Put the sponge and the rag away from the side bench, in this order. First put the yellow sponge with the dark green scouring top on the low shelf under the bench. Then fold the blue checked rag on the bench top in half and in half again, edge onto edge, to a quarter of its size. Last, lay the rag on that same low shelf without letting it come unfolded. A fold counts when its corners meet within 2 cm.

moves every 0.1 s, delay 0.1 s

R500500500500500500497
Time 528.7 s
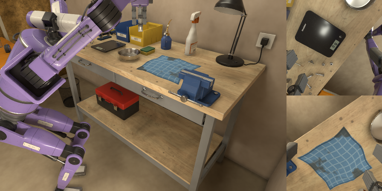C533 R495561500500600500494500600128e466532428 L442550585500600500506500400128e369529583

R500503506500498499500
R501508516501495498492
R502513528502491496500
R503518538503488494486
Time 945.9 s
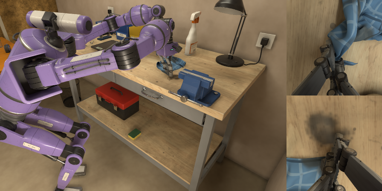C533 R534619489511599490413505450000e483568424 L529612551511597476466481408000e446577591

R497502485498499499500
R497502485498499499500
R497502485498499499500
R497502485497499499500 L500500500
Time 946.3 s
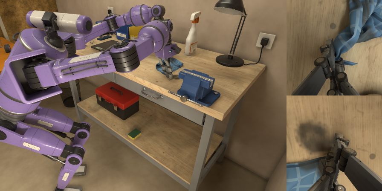C533 R533619483514598488414506449000e483567418 L529612551511597476466481408000e446577591

R498502484497499499500
R498502484498499499500
R497503484498499499500
R497502485498499499500
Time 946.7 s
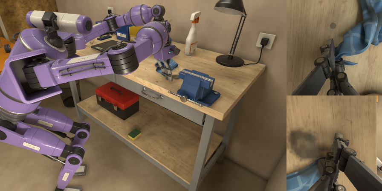C533 R531619477516598486415506447000e482567412 L529612551511597476466481408000e446577591

R498502488498499499500
R500502491
R500502496498500500500
R500502498
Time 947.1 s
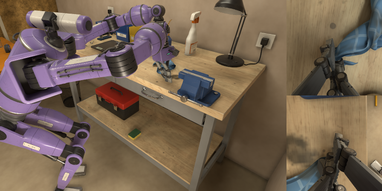C533 R530619472518597485416507446000e481566407 L529612550511597476466481408000e446577591

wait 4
R501503499
hold
hold
hold
R501504499
hold
hold
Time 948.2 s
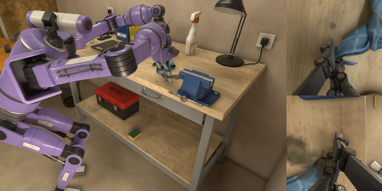C533 R530619472518597484416507446000e481566407 L529612551511597476466481408000e446577591

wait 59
L501500500500500500540
L501500500500500500540
L500501500500500500540
L500501500500500500540
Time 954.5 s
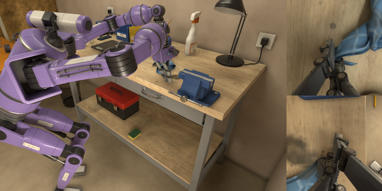C533 R530619472518597484416507446000e481566407 L529612551511597476466481408000e446577591

R500503499 L501500500500500500540
L501500500500500500540
R501504499 L500500499500500500523
hold
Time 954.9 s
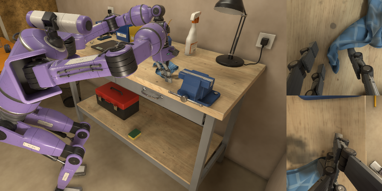C533 R530619472518597484416507446000e481566407 L529612551511597476466481408063e446577591

L501500500
L501495501
L499489502
R500503499 L498481503
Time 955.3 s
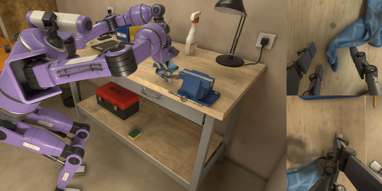C533 R530619472518597484416507446000e481566407 L529610551511597476466481408064e446576591

L498476504
L497474504500501500500
R501504499 L496475502500502499513
L494476497501504497500
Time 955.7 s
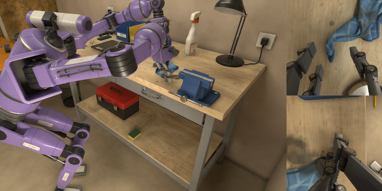C533 R530619472518597484416507446000e481566407 L528600553511596476465481408064e446573590

L492477492501507494533e491489504
L489480487501510491500e487491508
L487482483501513490540
L486484481502514489529
